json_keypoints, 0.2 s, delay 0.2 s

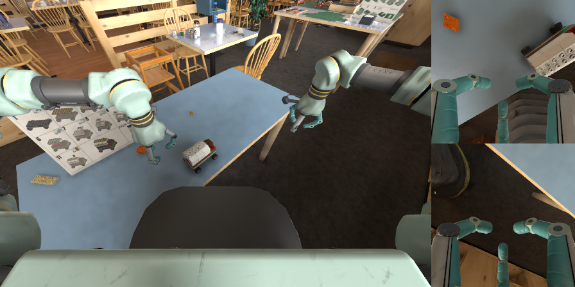R 535 -345 849, 0 0 -100, 73 -69 0, 40, tips 0 -28 133, 24 14 133, -25 14 133. L 390 195 866, 0 0 -100, 58 -82 0, 46, tips 0 31 133, 26 -15 133, -26 -16 133. Base. Head 0 52. Camera 101 -1 1282, 62 0 -79, 0 -100 0
{"right": {"points": [534.9, -345.5, 968.9, 513.2, -324.6, 848.9, 557.1, -366.0, 849.0], "thumb": [0.0, -28.4, 133.3], "index": [24.0, 13.9, 132.9], "middle": [-24.6, 14.1, 132.9]}, "left": {"points": [390.3, 194.8, 985.8, 408.9, 168.1, 865.7, 370.9, 221.6, 865.9], "thumb": [0.0, 31.2, 133.2], "index": [26.5, -15.1, 132.7], "middle": [-26.4, -15.7, 132.6]}, "base": [0.0, 0.0, 0.000], "head": [-0.001, 0.901]}

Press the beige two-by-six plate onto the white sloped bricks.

{"right": {"points": [534.9, -345.1, 969.0, 513.2, -324.4, 849.0, 557.1, -365.8, 849.1], "thumb": [0.0, -27.9, 133.4], "index": [24.2, 13.8, 132.8], "middle": [-23.9, 13.8, 133.2]}, "left": {"points": [364.1, 256.5, 983.5, 391.1, 237.6, 863.5, 336.3, 274.8, 863.6], "thumb": [0.0, 30.8, 132.9], "index": [26.6, -15.2, 133.0], "middle": [-26.6, -15.9, 132.6]}, "base": [-0.1, 0.1, 0.000], "head": [0.002, 0.900]}
